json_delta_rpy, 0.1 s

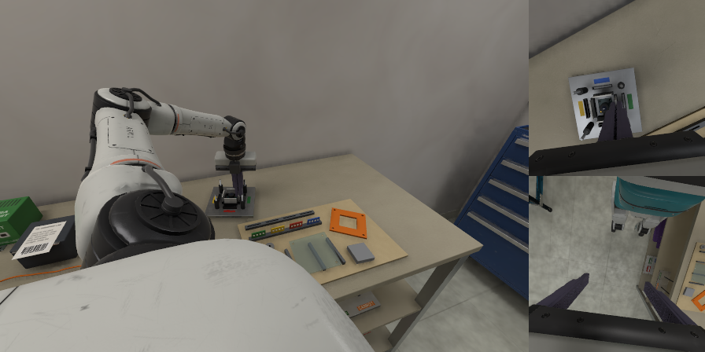R 371 -104 1205, 0 0 -100, 0 100 0, 128. L 237 727 900, 4 10 -99, 94 -35 0, 2. Base. Head 70 33. Camera 101 84 1393, 29 79 -54, 94 -34 0

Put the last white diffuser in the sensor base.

{"left": {"position": {"x": 0.0, "y": -0.7, "z": -0.3}, "rotation": {"roll": -0.4, "pitch": 0.2, "yaw": 0.0}, "grip": 0.00}}
